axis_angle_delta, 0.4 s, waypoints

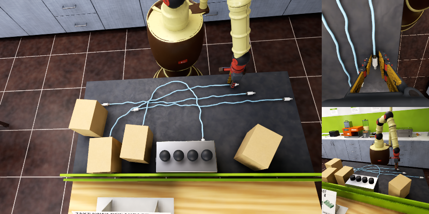R 444 245 21, 0 5 -100, -97 24 1, 24. Base. Camera 940 -188 1148, -38 -2 -93, 22 97 -11

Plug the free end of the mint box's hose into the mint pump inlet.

position: 0.1 -0.1 0.0; rotation: -0.11 -0.99 0.01 0.6; gripper: 0.0
base: 0.0 0.0 0.0
